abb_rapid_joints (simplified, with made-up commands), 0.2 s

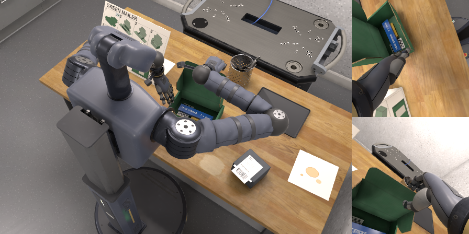R joints 78 40 -85 131 27 -85 81, 504 -76 1019, 30 4 -95, 94 15 31, 40, tips 15 18 125, 21 74 125, 4 73 126, -12 74 121, -28 76 109. L joints 50 39 -70 124 61 -98 6, 345 140 873, -18 53 -83, -27 78 56, 29, tips 55 -104 74, 27 -144 97, 4 -154 101, -18 -145 98, -40 -123 86. Torso joints 710. Base. Camera -338 -490 2063, 45 32 -83, 59 -81 0
T_ROB_R: MoveAbsJ [77.7,40.4,-84.9,131.0,26.8,-85.0,81.3], v10, fine, tool0;
T_ROB_R: g_MoveTo 39.9;
T_ROB_R: Set_thumb [15.4,18.2,124.5];
T_ROB_R: Set_index [20.9,73.7,125.5];
T_ROB_R: Set_middle [3.8,72.6,125.8];
T_ROB_R: Set_ring [-12.1,74.0,121.5];
T_ROB_R: Set_little [-27.7,75.7,109.2];
T_ROB_L: MoveAbsJ [50.2,38.7,-69.6,124.4,60.7,-98.5,5.9], v10, fine, tool0;
T_ROB_L: g_MoveTo 29.4;
T_ROB_L: Set_thumb [55.2,-104.3,74.0];
T_ROB_L: Set_index [26.7,-143.8,96.9];
T_ROB_L: Set_middle [4.2,-153.7,101.0];
T_ROB_L: Set_ring [-18.1,-144.8,97.6];
T_ROB_L: Set_little [-39.8,-122.6,85.6];
Set_torso [709.8];
Set_base [0.0,0.0,0.0];

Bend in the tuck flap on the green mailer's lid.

T_ROB_R: MoveAbsJ [77.0,40.5,-85.2,130.5,26.0,-84.3,81.3], v30, fine, tool0;
T_ROB_R: g_MoveTo 31.5;
T_ROB_R: Set_thumb [15.4,22.2,124.5];
T_ROB_R: Set_index [20.9,68.7,125.5];
T_ROB_R: Set_middle [3.8,66.6,125.8];
T_ROB_R: Set_ring [-12.1,69.0,121.5];
T_ROB_R: Set_little [-27.8,70.7,109.2];
T_ROB_L: MoveAbsJ [49.8,38.6,-70.2,123.7,60.2,-98.3,5.6], v30, fine, tool0;
T_ROB_L: g_MoveTo 29.0;
T_ROB_L: Set_thumb [55.3,-104.7,74.2];
T_ROB_L: Set_index [26.7,-143.3,97.0];
T_ROB_L: Set_middle [4.2,-152.8,102.4];
T_ROB_L: Set_ring [-18.0,-145.0,97.1];
T_ROB_L: Set_little [-39.9,-122.7,85.5];
Set_base [0.1,0.0,0.0];
